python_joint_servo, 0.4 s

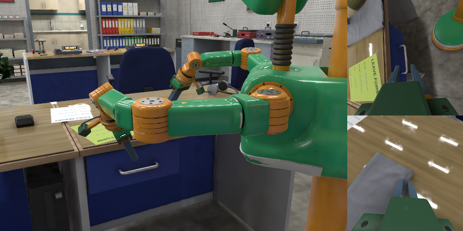R joints 124 71 -124 98 -105 64 -129, 464 -366 152, 52 -19 -84, -35 -94 -1, 13. L joints 89 33 -88 74 115 -69 -104, 436 38 124, 0 -56 -83, -64 64 -43, 30. Torso joints 579. Camera 67 771 476, 30 -91 -29, -95 -31 -1
right.servo_j([2.158, 1.241, -2.162, 1.717, -1.840, 1.113, -2.245])
right.gripper.move(0.013)
left.servo_j([1.555, 0.574, -1.536, 1.293, 2.012, -1.207, -1.811])
left.gripper.move(0.030)
torso.move(0.579)

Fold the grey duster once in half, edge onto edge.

right.servo_j([2.149, 1.222, -2.160, 1.716, -1.839, 1.112, -2.225])
right.gripper.move(0.008)
left.servo_j([1.554, 0.574, -1.536, 1.291, 2.012, -1.208, -1.812])
